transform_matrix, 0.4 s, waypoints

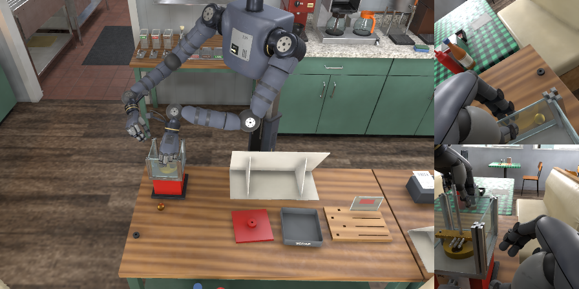R 561 -157 999, -18 65 -74, 79 54 28, 41, tips 15 19 124, 24 75 125, 6 75 125, -10 40 66, -21 39 60. L 607 55 1014, 13 -12 -98, -69 -73 0, 2, tips 14 -36 124, 22 -52 125, 5 -53 125, -10 -43 56, -22 -42 51. Base. Camera 1126 972 2000, -51 -56 -65, -75 66 1
right matrix: -0.584 0.792 -0.177 0.561 0.538 0.542 0.646 -0.157 0.607 0.282 -0.743 0.999; gripper: 0.041; thumb: 0.015 0.019 0.124; index: 0.024 0.075 0.125; middle: 0.006 0.075 0.125; ring: -0.010 0.040 0.066; little: -0.021 0.039 0.060
left matrix: 0.715 -0.687 0.130 0.607 -0.677 -0.727 -0.118 0.055 0.175 -0.004 -0.985 1.014; gripper: 0.002; thumb: 0.014 -0.036 0.124; index: 0.022 -0.052 0.125; middle: 0.005 -0.053 0.125; ring: -0.010 -0.043 0.056; little: -0.022 -0.042 0.051
base: 0.000 0.000 0.000

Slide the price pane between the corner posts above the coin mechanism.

right thumb: 0.015 0.018 0.124
left matrix: 0.715 -0.687 0.129 0.607 -0.677 -0.726 -0.118 0.055 0.175 -0.003 -0.985 1.014; gripper: 0.023; thumb: 0.014 -0.027 0.124; index: 0.023 -0.066 0.125; middle: 0.005 -0.064 0.125; ring: -0.010 -0.041 0.062; little: -0.021 -0.040 0.056
